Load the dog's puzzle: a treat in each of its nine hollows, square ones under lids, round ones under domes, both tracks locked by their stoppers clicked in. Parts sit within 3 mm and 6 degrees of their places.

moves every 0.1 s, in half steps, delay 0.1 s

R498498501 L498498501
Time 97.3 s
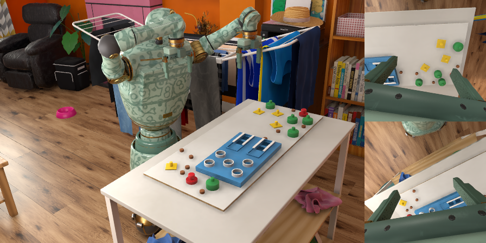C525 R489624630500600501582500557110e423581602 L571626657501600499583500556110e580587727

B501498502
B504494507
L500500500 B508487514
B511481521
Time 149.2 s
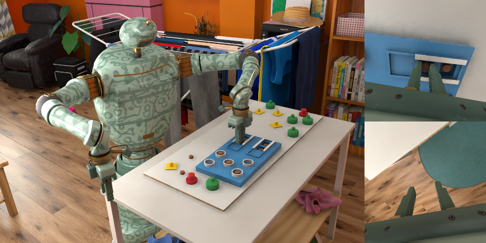C525 R429673482501600500550499414041e378614534 L550688584500600499570501571016e570618653

hold
L498500501
L498490501
L500472500
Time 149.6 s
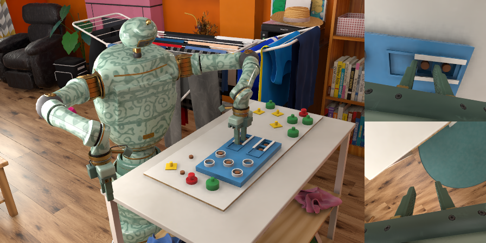C525 R429673482501600500550499414041e378614534 L550688585500600499570501571033e570618654

L484462496499502498500
L455470487500506500500
L429480480500510500500e484476454
L414484473500512500500
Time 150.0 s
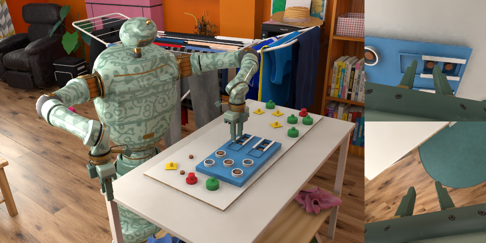C525 R429673482501600500550499414041e378614534 L544681583500600499572501569033e569615652

L407486470500514500500
L404490469500514500500
L404494469500514500500
L405498471500514500500
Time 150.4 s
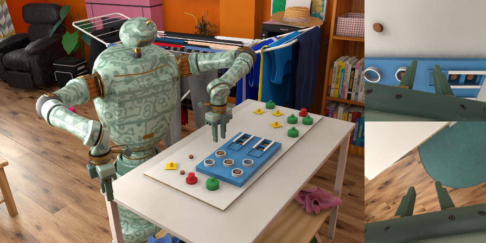C525 R429673482501600500550499414041e378614534 L525679576501600499579500562033e564611639

L404502472500514500500
L405508471498514501500
L414510473498512501500
L431510478499510503500
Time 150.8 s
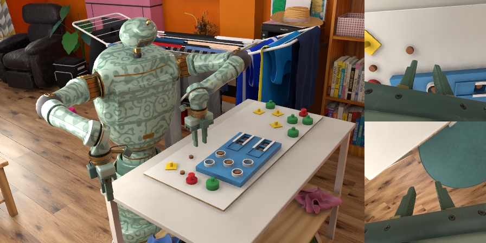C525 R429673482501600500550499414041e378614534 L505680570501600499584499554033e554609624

L452508487
L478504495500502500500
hold
L501498502
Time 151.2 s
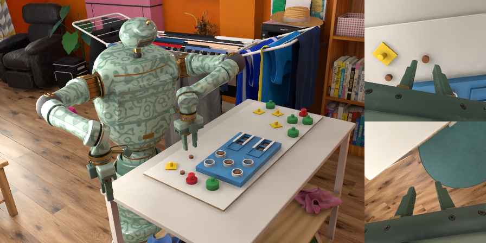C525 R429673482501600500550499414041e378614534 L496682567501600499586499551033e548610616

hold
hold
L500526500
L503550501498500501500
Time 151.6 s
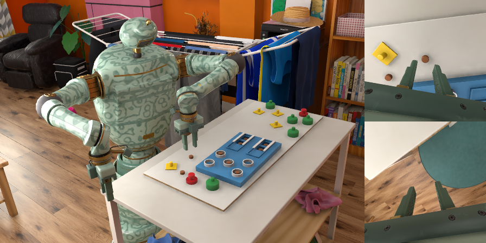C525 R429673482501600500550499414041e378614534 L497682567501600499586500551033e548610616

L503552501
L501538502
L498520501
hold
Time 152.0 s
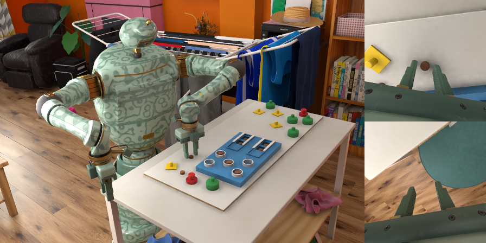C525 R429673482501600500550499414041e378614534 L497692567500600499586500551033e548616615

hold
hold
L501498502500500500467
hold
hold
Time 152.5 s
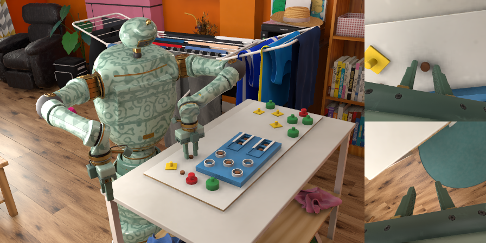C525 R429673482501600500550499414041e378614534 L497692567500600499586500551018e548617615

L498500501
L498490501
L498474501
L511456496
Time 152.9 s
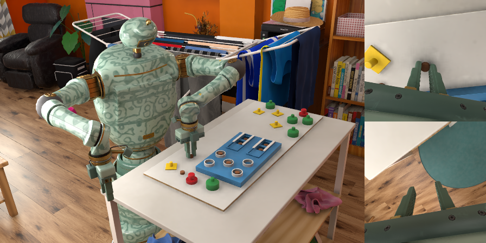C525 R429673482501600500550499414041e378614534 L497691567500600499586500551017e548617615

L534444487
L561446473
L581460460
L594474455
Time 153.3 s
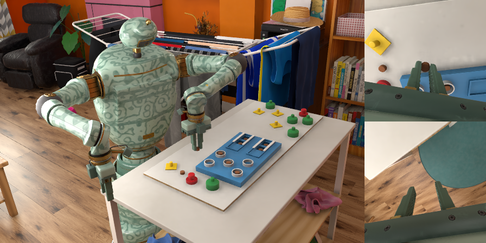C525 R429673482501600500550499414041e378614534 L506681563500600499586501550017e550611618

L601484451
L601494451
L601502451
L601508451
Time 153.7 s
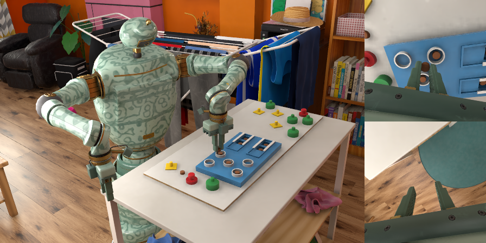C525 R429673482501600500550499414041e378614534 L527678553500600499586501550017e553613621

L601510451
L590514455
L574516465
L548512478
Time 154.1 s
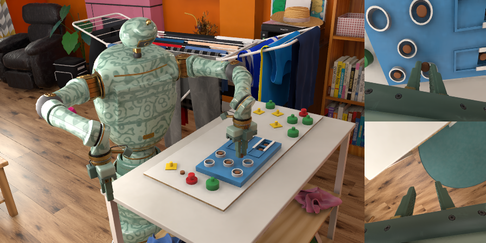C525 R429673482501600500550499414041e378614534 L547680543499600499586501550017e550619616

L522504489
hold
hold
hold
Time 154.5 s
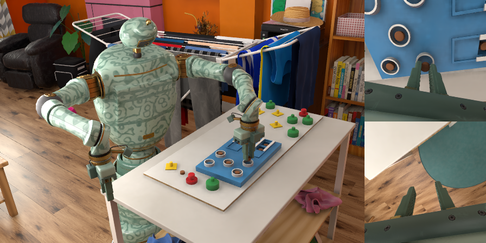C525 R429673482501600500550499414041e378614534 L551681541500600499586500550017e547622614

hold
L498504501
L498510501502500499500
L498516501
L499514503
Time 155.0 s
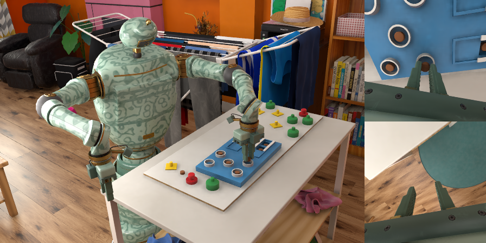C525 R429673482501600500550499414041e378614534 L551683541501600499586500551017e547622613

L499508503
hold
hold
hold
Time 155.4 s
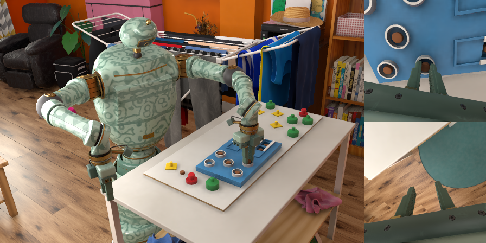C525 R429673482501600500550499414041e378614534 L551685541501600499586500551017e547623613

L500498500500500500516
hold
hold
L499500503
L499492503
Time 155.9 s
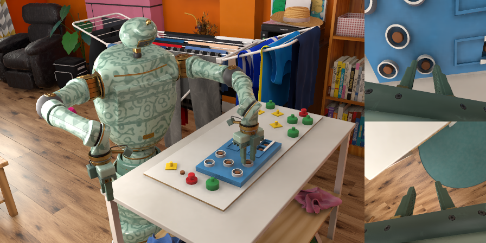C525 R429673482501600500550499414041e378614534 L551685540501600500586500550033e547623613

L501476502
L481466500
L446470500
L416476499
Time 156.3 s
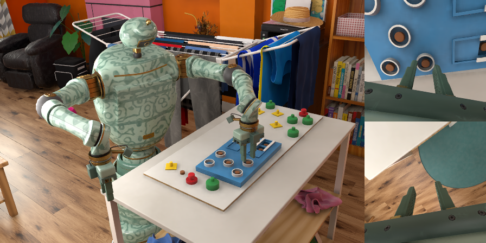C525 R429673482501600500550499414041e378614534 L550681541501600499586500551033e547621613

L401478499
L393480497
L390482496
L389484497
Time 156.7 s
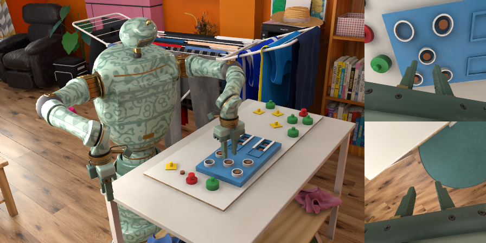C525 R429673482501600500550499414041e378614534 L530677540501600499586499551033e544617611

L389488497e459478475
L389490497e453478472
L389492497
L389496497
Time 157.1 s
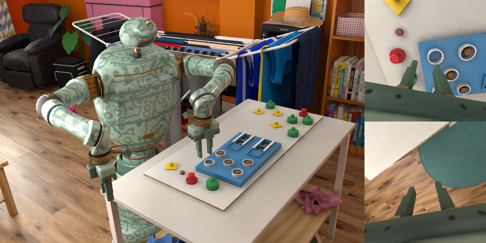C525 R429673482501600500550499414041e378614534 L507674539501600499586499551033e536613606

L390498496498502501500
L390500496
L390502496
L400506497
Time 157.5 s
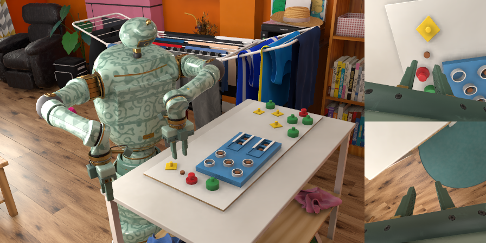C525 R429673482501600500550499414041e378614534 L483674539501600499587499550033e523611599

L417506498
L446504500
hold
hold
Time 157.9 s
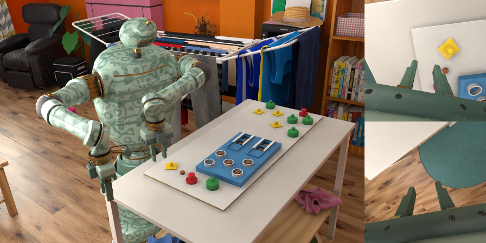C525 R429673482501600500550499414041e378614534 L466675538501600499587499550033e510612596

hold
hold
L498498501
B501495509
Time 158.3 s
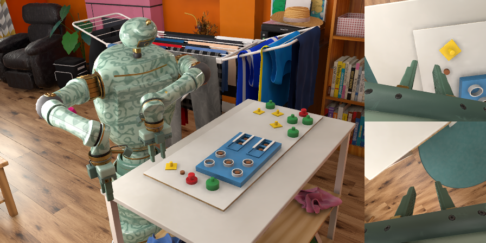C525 R429673482501600500550499414041e378614534 L466675538501600499587500550033e510612595

B502486525
L500500500 B503477542
B505471556
B506466565
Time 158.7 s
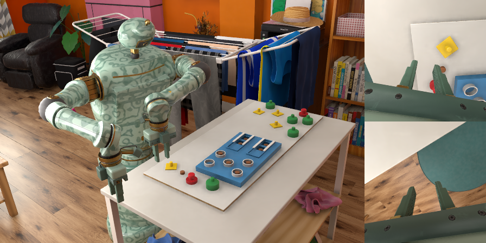C525 R440673479501600500558499418041e383614528 L471675538501600499582500557033e510612598

B506464568
B506466564
B505470556
B503478542
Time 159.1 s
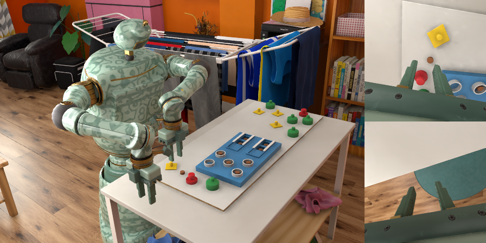C525 R464673475501600500572499431041e399614513 L484675538501600499570500572033e511612605

B502487525
hold
hold
hold
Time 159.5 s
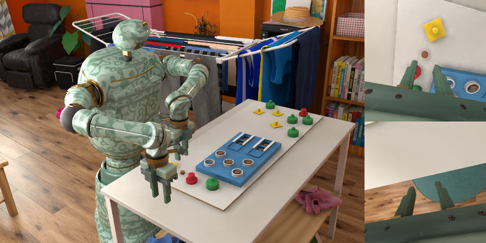C525 R473673474501600500576500435041e407614507 L488675539501600499565500576033e511612608

hold
hold
L498526501
L498554501
L498566501
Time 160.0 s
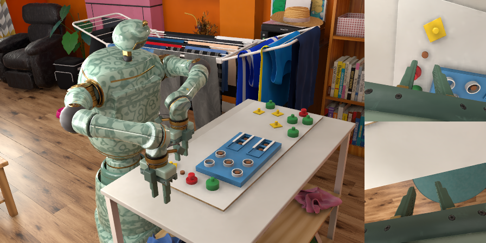C525 R472673475501600500576499435041e407614507 L488677539501600499565500576033e511613608

L498560501
L498548501
L498536501
L498520501
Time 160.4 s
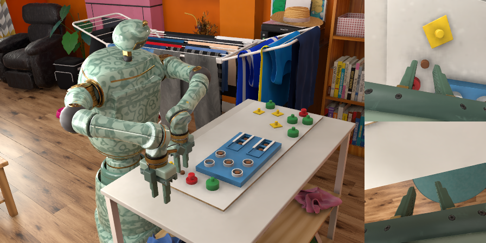C525 R472673475501600500576499435041e407614507 L488690539501600499565500576033e511621607

hold
L500498500
hold
L500498500500500500467
hold
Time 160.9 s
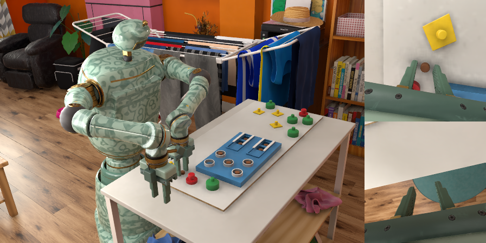C525 R472673475501600500576499435041e407614507 L488693539501600499565500576033e511623607

hold
hold
L498496501
L498480501
L501464502500502500500
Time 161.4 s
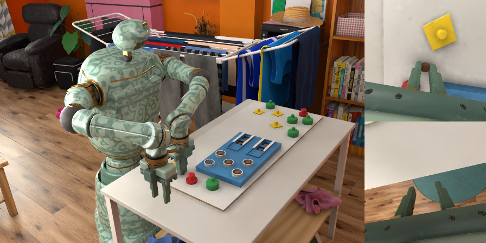C525 R472673475501600500576499435041e407614507 L488692539501600499565500576017e511623607

L518452506500510500500
L534450510500522500500
L555460514500530500500
L570472516500534500500
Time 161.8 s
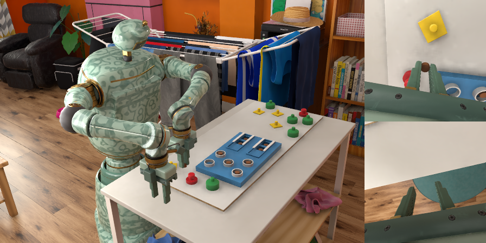C525 R472673475501600500576499435041e407614507 L491684540501600499571500570017e513618609

L579486518500534500500
L581498519502534499500
L569506517502528499500
L550510514500520500500
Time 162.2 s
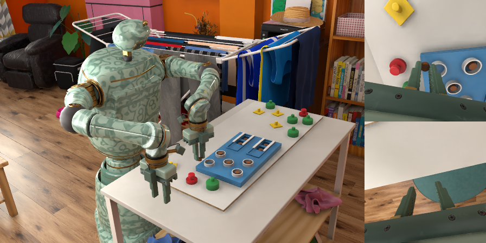C525 R472673475501600500576499435041e407614507 L507680543500600499586500550017e521619615

L527506507499512498500
L508502502
hold
hold
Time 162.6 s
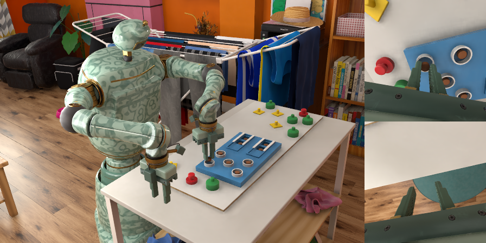C525 R472673475501600500576499435041e407614507 L514682545501600499591500541017e524621617

hold
hold
L499498503
hold
hold
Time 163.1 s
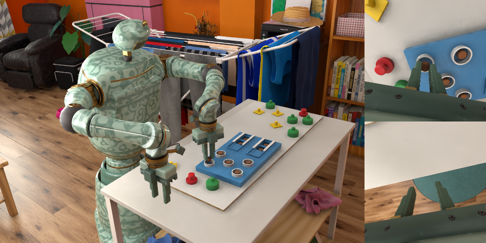C525 R472673474501600500576499435041e407614507 L514682545501600499591500542017e524621617

hold
L502504499
L502508496501500502500
L501512497
L500514500
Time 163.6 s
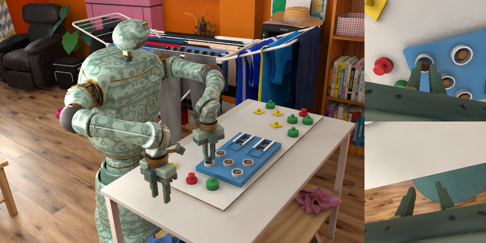C525 R472673475501600500576499435041e407614507 L514683545500600499591500542017e524622617

hold
L498502501
hold
hold
L500498500500500500514
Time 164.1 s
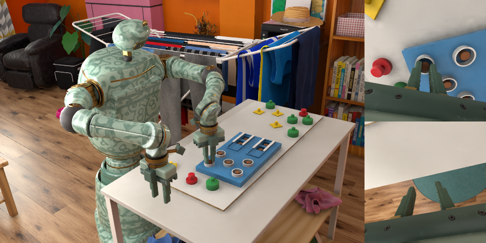C525 R472673475501600500576499435041e407614507 L514685544500600499591500542017e524623617

hold
hold
hold
L499498503
L499484503
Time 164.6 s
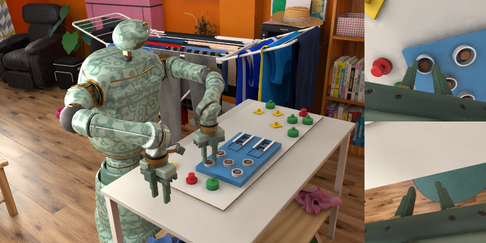C525 R472673475501600500576499435041e407614507 L514685544500600499591500542031e524623616

L495470503
L465472507
L431482513
L406490519e492474495
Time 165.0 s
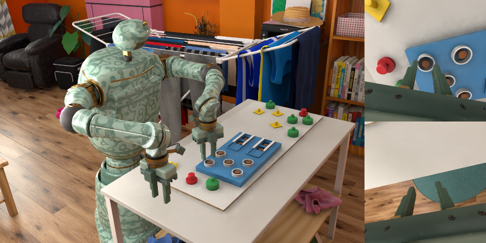C525 R472673475501600500576499435041e407614507 L512680545500600499591500542031e524620617

L396494521e485472490
L390502522500500500500
L394508522
L411512519
